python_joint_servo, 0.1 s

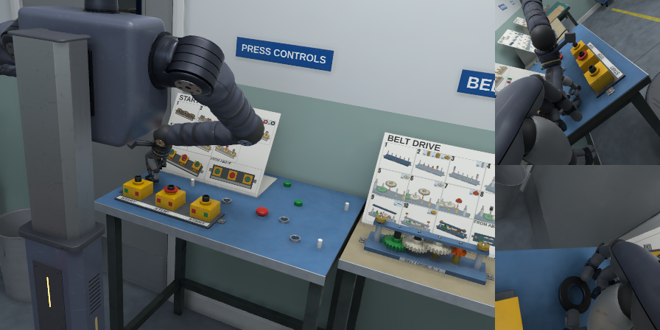R joints 52 10 -97 85 23 -48 53, 444 110 16, 0 0 -100, 71 70 0, 23, tips 16 20 106, 16 73 108, 6 44 65, -10 42 58, -21 41 53. L joints 32 72 -48 86 129 -81 -102, 398 359 171, -5 -26 -97, 16 95 -26, 19, tips 15 -23 125, 15 -70 125, 6 -43 74, -10 -41 66, -22 -39 59. Torso joints 788. Camera -843 -676 700, 88 30 -38, 36 -93 8
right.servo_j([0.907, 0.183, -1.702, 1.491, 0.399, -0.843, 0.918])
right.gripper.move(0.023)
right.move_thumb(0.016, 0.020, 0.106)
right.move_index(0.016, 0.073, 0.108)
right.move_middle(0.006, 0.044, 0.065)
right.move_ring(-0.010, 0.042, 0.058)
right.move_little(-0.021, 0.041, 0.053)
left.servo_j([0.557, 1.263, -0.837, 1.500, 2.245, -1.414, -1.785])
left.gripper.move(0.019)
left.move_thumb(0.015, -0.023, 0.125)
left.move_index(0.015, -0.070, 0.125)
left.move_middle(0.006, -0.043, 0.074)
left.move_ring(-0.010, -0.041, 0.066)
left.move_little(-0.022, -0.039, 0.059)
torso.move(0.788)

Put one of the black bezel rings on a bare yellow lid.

right.servo_j([0.912, 0.185, -1.699, 1.500, 0.404, -0.850, 0.916])
right.gripper.move(0.008)
right.move_thumb(0.016, 0.024, 0.105)
right.move_index(0.017, 0.069, 0.106)
right.move_ring(-0.010, 0.041, 0.058)
right.move_little(-0.021, 0.040, 0.053)
left.move_ring(-0.010, -0.040, 0.065)
left.move_little(-0.021, -0.039, 0.059)
